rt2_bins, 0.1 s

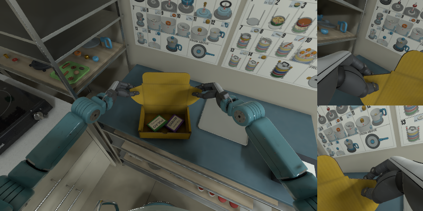R 550 -156 152, 34 79 -51, 92 -40 0, 0, tips 17 40 124, 27 51 124, 4 54 125. L 556 97 153, 30 -81 -50, -94 -35 0, 0, tips 15 -40 124, 21 -53 125, 4 -55 125. Base. Head 0 52. Camera 117 0 620, 62 0 -79, 0 -100 0

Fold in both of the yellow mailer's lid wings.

0 128 128 128 128 128 128 255 128 128 128 128 128 128 128 128 128 128 128 128 128 128 128 255 128 128 129 128 128 128 128 128 128 128 128 128 128 128
